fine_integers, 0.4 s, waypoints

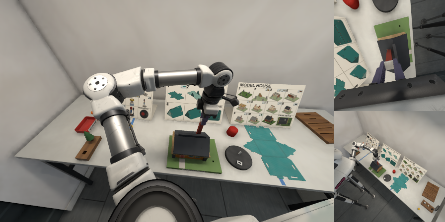R 547 -253 258, -1 1 -100, -95 31 1, 22. Base. Camera 250 -17 651, 70 -15 -70, -21 -98 0
54711,-25343,25807,18442,-25413,-175,2190,0,0,0

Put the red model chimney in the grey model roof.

54696,-25352,21868,18432,-25414,-176,4,-2,-25,-1
